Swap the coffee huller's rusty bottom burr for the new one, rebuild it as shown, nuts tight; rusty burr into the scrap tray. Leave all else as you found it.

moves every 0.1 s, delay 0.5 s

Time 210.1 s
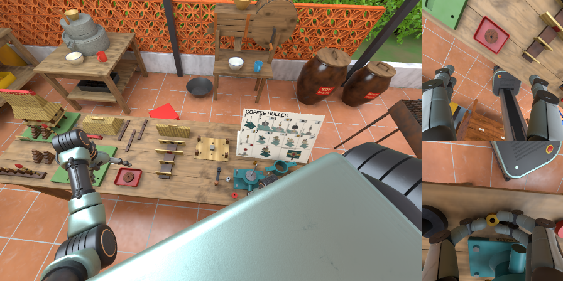C558 R562730303500600503400500495013t500482630i512514631m488510631e583622244 L390666314499600499590502544126t500575645i512426647m488426647e426620245 E474557

R500499499
R500494499
R500489499
R500487499
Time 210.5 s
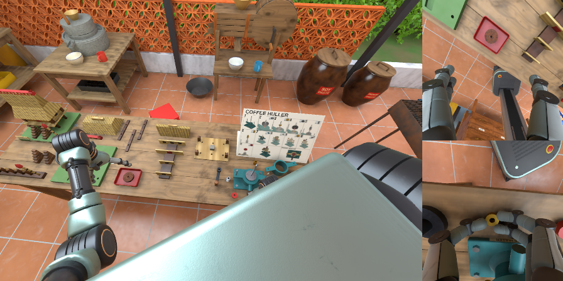C558 R562730303500600503400500495012t500483629i512515631m488509630e583622244 L390666314499600499590502544126t500575645i512426647m488426647e426620245 E474557

R501488499
R501491499
R500495499
Ri500494497m500499500
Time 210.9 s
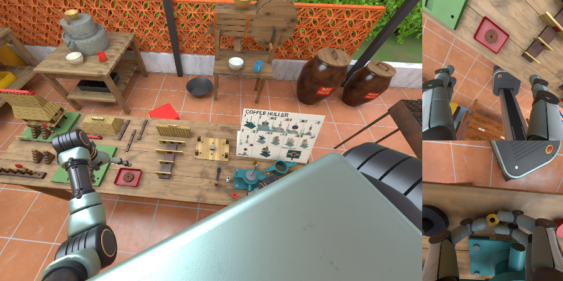C558 R562728303500600503400500495012t500483629i512515631m488509630e584622244 L390666314499600499590502544126t500575645i512426647m488426647e426620245 E474557

hold
hold
R500485499
R501471500
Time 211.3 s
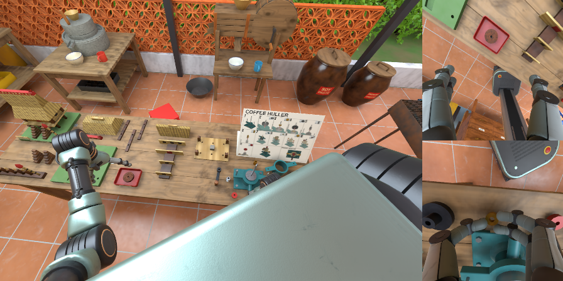C558 R562724303500600503400501495012t500483630i512514631m488509630e586620243 L390666314499600499590502544126t500575645i512426647m488426647e426620245 E474557

R501460499
R499454497500501500500t500505497i500494496m500498499
R498455498499506500500
R498458500497511500500t500506497i500493496
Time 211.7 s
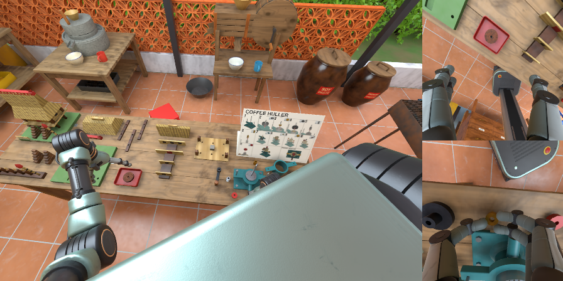C558 R562723303500600503400500496011t500483630i512514631m488509630e587620242 L390666314499600499590502544126t500575645i512426647m488426647e426620245 E474557

R499461504496515500500
R499462507496517499500
R499466510496517499500t500507496
R498468513496517500500
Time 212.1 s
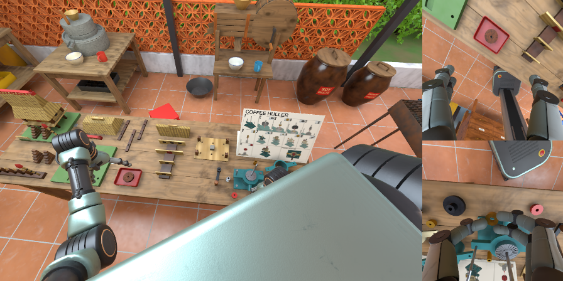C558 R562705303500600503400500497011t500483630i512514631m488508630e596613241 L390666314499600499590502544126t500575645i512426647m488426647e426620245 E474557

R496468516496518500500t500506497
R494470519496518499500t500505498i500494497m500499500
R493472521496518499500
R493474523496518499500
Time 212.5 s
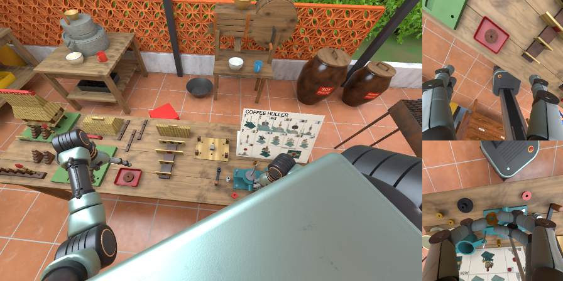C558 R561689305501600498402502520011t500483630i512514631m488508630e607606248 L390666314499600499590502544126t500575645i512426647m488426647e426620245 E474557

R492478526496518500500
R492483529497518500500
R493495528497517499500
R494506522497514499500
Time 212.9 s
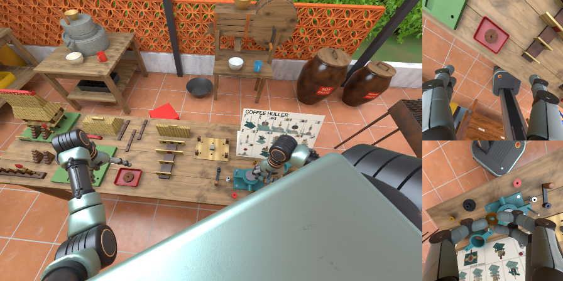C558 R559676312501600492411504545011t500483630i512514631m488509630e614599263 L390666314499600499590502544126t500575645i512426647m488426647e426620245 E474557

R495512512498510500500
R497512503499505500500
R499508499
R499503498
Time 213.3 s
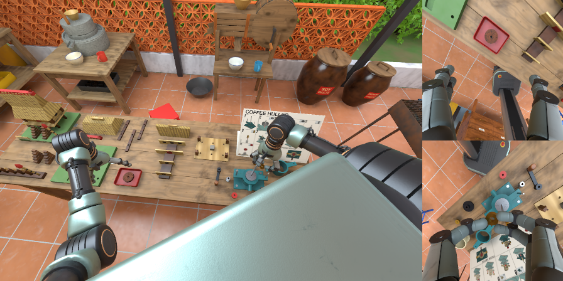C558 R556668323498599486426508566011t500483630i512514631m488509630e612600275 L390666314498600499590502544126t500575645i512426647m488426647e426620244 E474557

R500501499501500500500
hold
R500499499
hold
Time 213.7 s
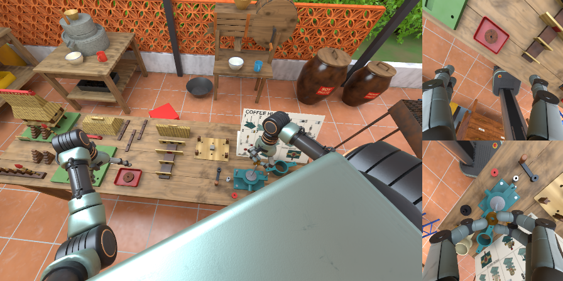C558 R555673328497598483435511575011t500483630i512514631m488509631e604609275 L390666314499600499590502544126t500575645i512426647m488426647e426620244 E474557

hold
hold
hold
R500499498
hold
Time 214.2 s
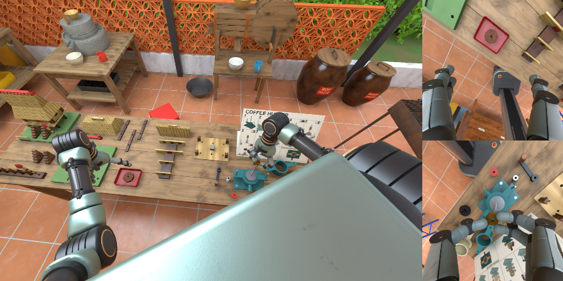C558 R555674328497599483435510575011t500483630i512514631m488509631e603610275 L390666314499600499590502544126t500575645i512426647m488426647e426620244 E474557

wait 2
R500499498501500498500
R499499497502500498500
R498500498
R499501499500500499500
R500502499
R500503499
R500503499
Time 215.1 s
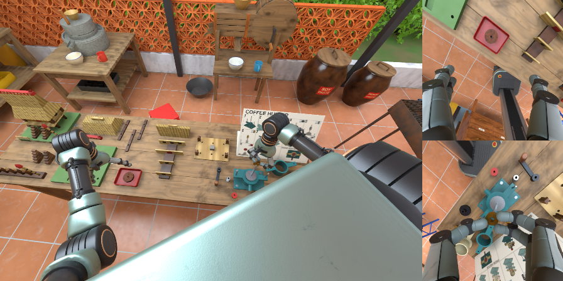C558 R555674328498599484435511575011t500483630i512514631m488509631e602610274 L390666314499600499590502544126t500575645i512426647m488426647e426620244 E474557

R500503499
hold
hold
hold
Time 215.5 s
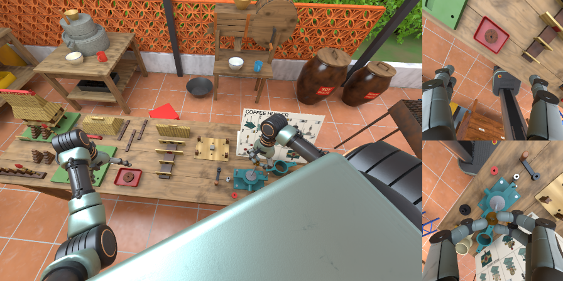C558 R554674328499599485435511575011t500483630i512514631m488509631e601612273 L390666314499600499590502544126t500575645i512426647m488426647e426620244 E474557

R500502498
R500505497
R500509497
R500513497502500500500
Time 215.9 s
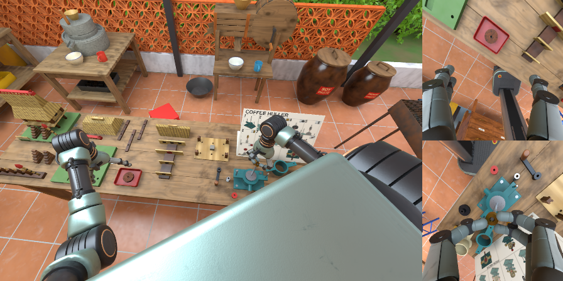C558 R554676328499599485435511575011t500483630i512514631m488509631e600612273 L390666314499600499590502544126t500575645i512426647m488426647e426620244 E474557

R499513497507500497500t500506496i500493496
R498512496512500493500
R497511496515500491500i500492496m500497499
R497511496516500491500t500506496
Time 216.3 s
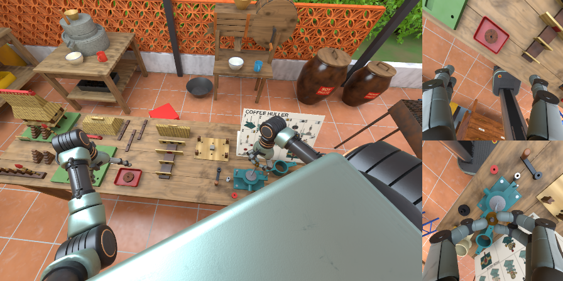C558 R554678327499599485435511575011t500483630i512514631m488509631e599613272 L390666314499600499590502544126t500575645i512426647m488426647e426620244 E474557

R497511496516500491500
R498511496516500492500
R499512496516500492500
R499513496515500492500
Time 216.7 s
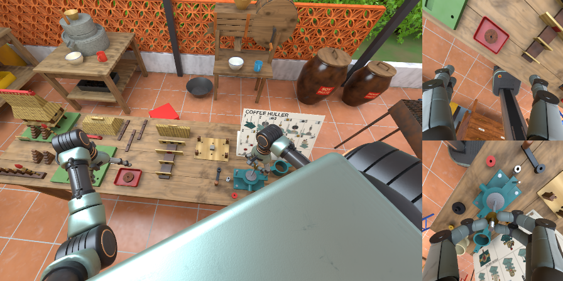C558 R554683327506600497436506576011t500483630i512514631m488510631e595617266 L390666314498600499590502544126t500575645i512426647m488426647e426620244 E474557

R499518496510500494500i500493496m500495496
R499523498
R499525498
R499526498
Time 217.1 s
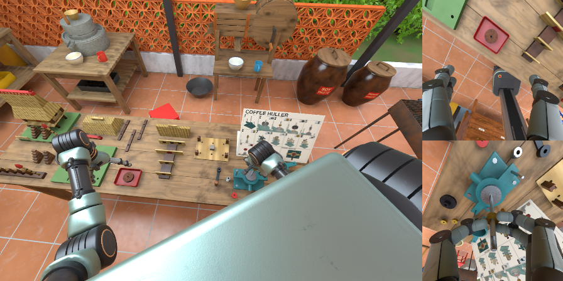C558 R554689327518596520436496577012t500483630i512513630m488510632e585622251 L390666314499600499590502544126t500575645i512426647m488426647e426620244 E474557

R500524498
R500521498t500506497i500495497m500493495
R500516498
R500512498
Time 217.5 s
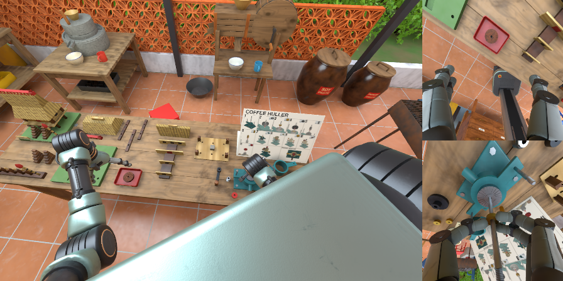C558 R554697327525592531436492576011t500484629i512513630m488512632e576624242 L391666314499600499590502544126t500575645i512426647m488426647e426620245 E474557

R500507498
R500505498t500504498i500496499m500494496
Rt500501500i500499500m500498499
Rt500499500i500501500m500501500
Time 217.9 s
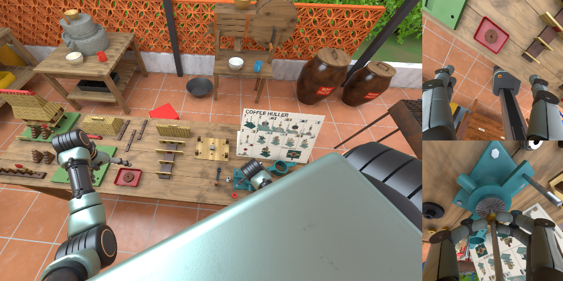C558 R554707327525592531435492576012t500483629i512512629m488512632e573626243 L390666314499600499590502544126t500575645i512426647m488426647e426620245 E474557

Rt500497500i500502500m500502500
Rt500496500i500504500m500504500
Rt500495500i500505500m500505500
Rt500493500i500509501m500512499
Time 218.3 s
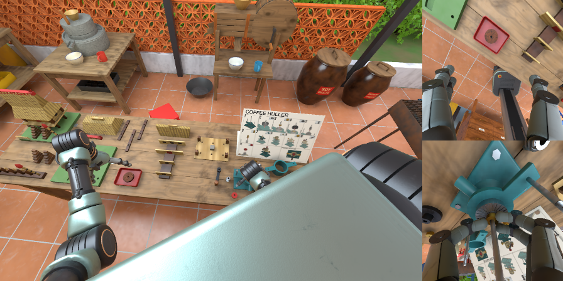C558 R554710327525592531435492576012t500483629i512512629m488512632e571626244 L390666314499600499590502544126t500575645i512426647m488426647e426620245 E474557

Rt500495500i500508501m500510499
Rm500507499
Rm500502499
hold
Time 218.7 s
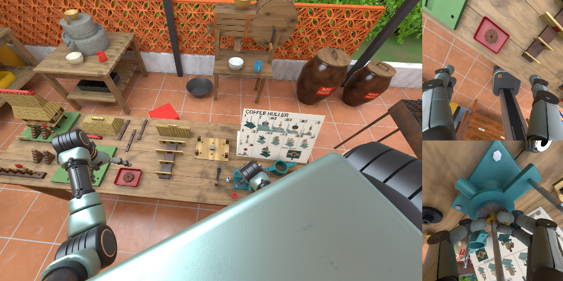C558 R554710327525592531436492576017t500480629i512515629m488514632e571626244 L390666314499600499590502544126t500575645i512426647m488426647e426620245 E474557

hold
hold
hold
hold
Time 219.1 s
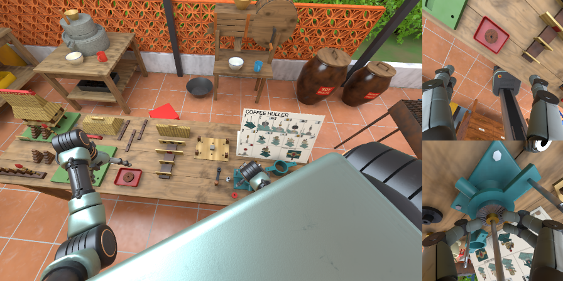C558 R554710327525592531436492576032t500475629i512523630m488524631e571626244 L390666314499600499590502544126t500575645i512426647m488426647e426620245 E474557

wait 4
R501500499
hold
hold
hold
R497486499499500501500
R493473497498500501500
R488464490497500503500
R486463481495500504500t500499500i500502501m500502500
R498473468494500504500
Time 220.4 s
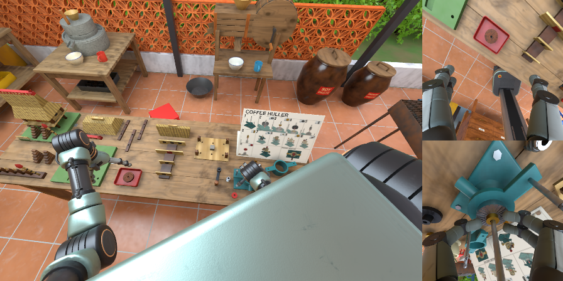C558 R554710327525592531436492576032t500475629i512523630m488524631e571626244 L390666314499600499590502544126t500575645i512426647m488426647e426620245 E474557

R514487459493500505500i500502500
R528505460493500505500
R537518467493499505500
R541524473493499505500
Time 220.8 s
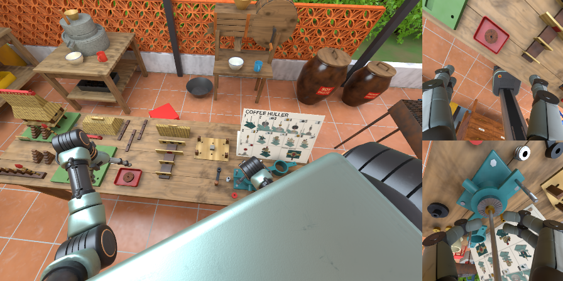C558 R550698324521594528436492576032t500475629i512523630m488524631e573625242 L390666314499600499590502544126t500575645i512426647m488426647e426620244 E474557

R543526478493500505500
R542525483494500505500
R540523489494500505500
R538519495494500504500
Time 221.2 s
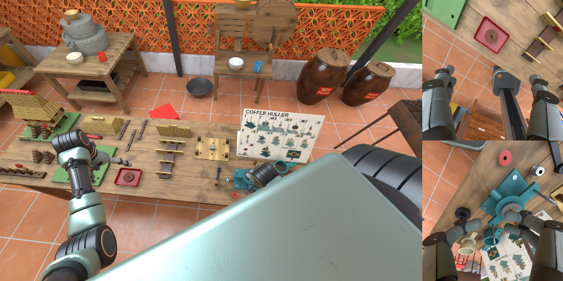C558 R557696309515597518436496577035t500474629i512525630m488526631e586618235 L391666315499600499590502544126t500575645i512426647m488426647e426620245 E474557

R533513503496500503500
R523508506497500503500
R513505506
R506502504499499501500
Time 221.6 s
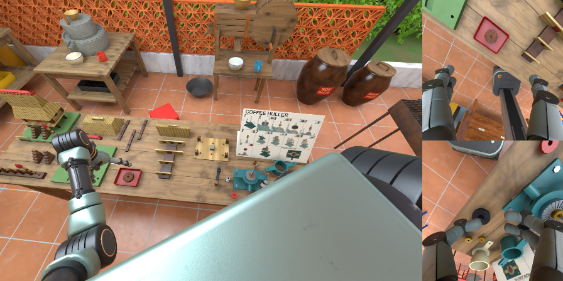C558 R575707300508599509436498576035t500474629i512525630m488526631e604606239 L390666315499600499590502544126t500575645i512426647m488426647e426620245 E474557

R503500501
hold
hold
R500499499
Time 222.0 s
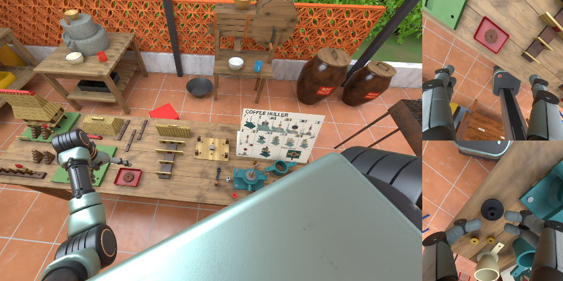C558 R587713301503600502436500577035t500474629i512525630m488526631e611601248 L390666314499600499590502544126t500575645i512426647m488426647e426620245 E474557

hold
hold
Rt500494506i500506506m500505505
Rt500480515i500520515m500520514
Rt500463516i500537516m500537516
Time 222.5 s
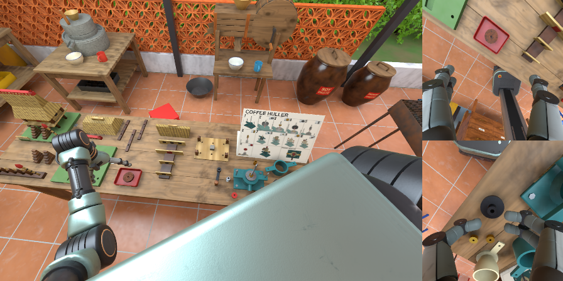C558 R589714302502600502435500576035t500474629i512525630m488526631e611601250 L390666314499600499590502544126t500575645i512426647m488426647e426620245 E474557

Rt500462511i500541510m500541510
Rt500474503
Rt500484499i500514499m500514499
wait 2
Rt500504499i500496500m500496500
